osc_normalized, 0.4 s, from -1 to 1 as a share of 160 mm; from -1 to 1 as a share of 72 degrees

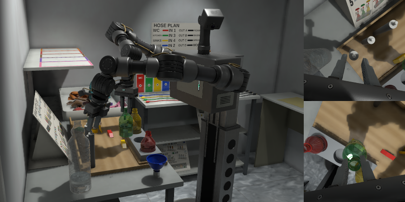R 464 -86 220, 6 4 -100, 54 -84 0, 27. L 687 42 217, 14 -28 -95, -89 -46 0, 35. Base. Camera 1110 1188 695, -51 -81 -29, -85 53 2

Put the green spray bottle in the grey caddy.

[-0.236, 0.154, -0.011, 0.000, 0.000, 0.000, 0.62, 0.012, -0.015, -0.059, 0.000, 0.000, 0.000, 0.37, 0.000, 0.000, 0.000]
